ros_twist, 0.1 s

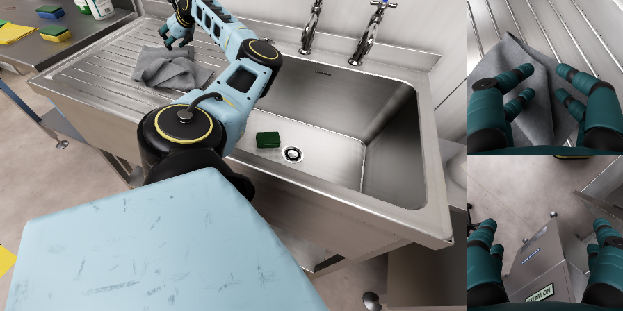R 418 -242 1033, 0 0 -100, 0 100 0, 112, tips 19 -66 131, 19 66 131, -19 66 131, -19 -66 131. L 140 874 945, -31 64 -70, 93 36 -9, 25, tips 19 21 131, 19 -21 131, -19 -21 131, -19 22 131. Camera 78 71 1300, 20 56 -80, 94 -34 0

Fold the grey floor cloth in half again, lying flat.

right_twist: {linear: {x: 0.000, y: 0.000, z: 0.000}, angular: {x: 0.00, y: 0.00, z: 0.00}}
right_gripper: {position: 0.112}
right_thumb: {thumb_x: 0.000, thumb_y: 0.000, thumb_z: 0.000}
right_index: {index_x: 0.000, index_y: 0.000, index_z: 0.000}
right_middle: {middle_x: 0.000, middle_y: 0.000, middle_z: 0.000}
right_ring: {ring_x: 0.000, ring_y: 0.000, ring_z: 0.000}
left_twist: {linear: {x: 0.002, y: 0.000, z: -0.014}, angular: {x: 0.00, y: 0.00, z: 0.00}}
left_gripper: {position: 0.026}
left_thumb: {thumb_x: 0.000, thumb_y: 0.000, thumb_z: 0.000}
left_index: {index_x: 0.000, index_y: 0.000, index_z: 0.000}
left_middle: {middle_x: 0.000, middle_y: 0.000, middle_z: 0.000}
left_ring: {ring_x: 0.000, ring_y: 0.000, ring_z: 0.000}
